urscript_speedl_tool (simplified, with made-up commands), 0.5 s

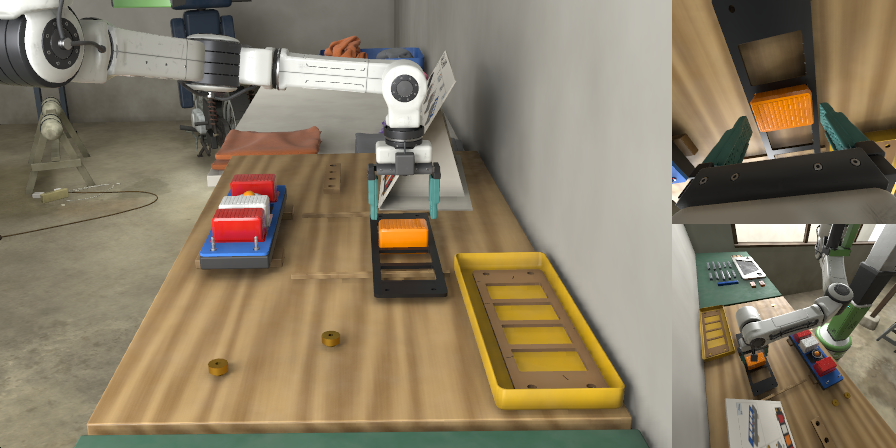R 108 461 1310, 0 100 -1, 100 0 -3, 94. Base. Camera 533, -1 35 94, 100 3 0

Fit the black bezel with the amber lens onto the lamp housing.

speedl(in_tool([0.001, -0.001, 0.062, 0.00, 0.00, -0.02]), a=5)
rq_move(0)
set_base([0.000, 0.000, 0.000])
